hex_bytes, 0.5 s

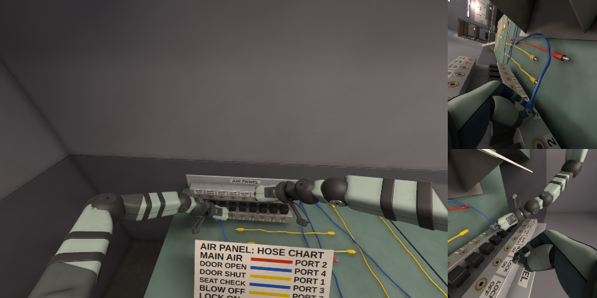R 142 489 364, 3 84 55, -100 -1 7, 0, tips 12 36 104, 14 43 105, 6 38 53, -9 36 47. L -9 695 400, 2 92 38, -100 0 7, 1, tips 15 -30 104, 13 -49 105, 5 -38 53, -9 -37 47. Base. Camera 1591, 0 58 82, 100 0 0

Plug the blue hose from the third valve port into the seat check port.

8037FF7FC800800800FFF8008008008008008008008008008008008007D2800812800800800FFF7EE80880B800800800800800800800800800800800800
